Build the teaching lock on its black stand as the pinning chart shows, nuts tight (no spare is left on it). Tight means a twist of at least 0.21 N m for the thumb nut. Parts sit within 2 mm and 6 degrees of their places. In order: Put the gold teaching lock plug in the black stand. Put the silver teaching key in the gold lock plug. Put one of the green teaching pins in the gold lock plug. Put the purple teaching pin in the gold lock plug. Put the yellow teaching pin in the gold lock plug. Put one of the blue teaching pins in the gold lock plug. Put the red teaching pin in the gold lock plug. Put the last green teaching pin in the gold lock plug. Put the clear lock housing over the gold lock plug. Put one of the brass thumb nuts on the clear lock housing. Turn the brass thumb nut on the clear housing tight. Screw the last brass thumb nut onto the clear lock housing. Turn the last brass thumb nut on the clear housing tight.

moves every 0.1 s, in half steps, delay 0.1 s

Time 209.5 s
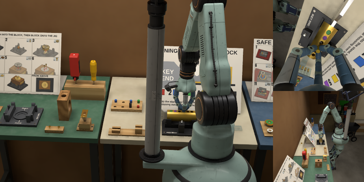C532 R554764645498600493505508600007t500487646i509505646m491505646e563626607

R498502500
R500502500
hold
hold
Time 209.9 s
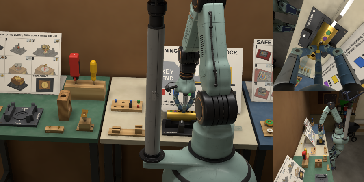C532 R554765645498600493505507600007t500487646i509505646m490505646e563627608

hold
R500502500t500506497i490495494m510495494
Rt500502499i497498498m504498498
R500502500t500499500i501501500m499501500
Rt500497500i503502500m497502500
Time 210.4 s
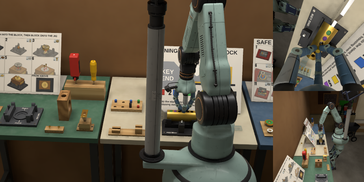C532 R554765645498600493505507600008t500487646i510505646m490505646e563627608

Rt500495500i504503500m495503500
Rt500493500i507505500m493504500
Rt500496500i508505501m492505501
Ri507504501m493505501
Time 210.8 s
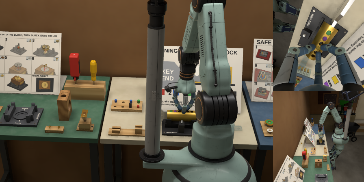C532 R554766645498600493505507600019t500480646i514508646m486508645e563627608

Ri505503501m494504501
R498500500i504502501m496503502
R496490500m497502502
R490478505502500500500t500500501
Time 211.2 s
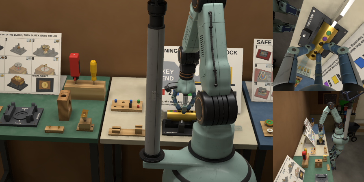C532 R553765645498600493505507600028t500480646i520511646m481511646e563627608

R475472513506500498500i498499500m501499500
R457474520506500498500m503498499
R438484529506500500500i497498500
R424494538506500500500i498499500
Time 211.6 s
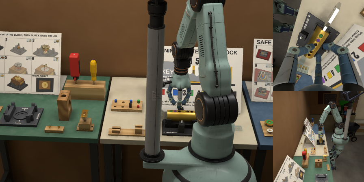C532 R547760648500600496505504600027t500480647i519511647m481511647e561625604

R418500541
R418502539502500500500
R418500539
R418500539502500502500
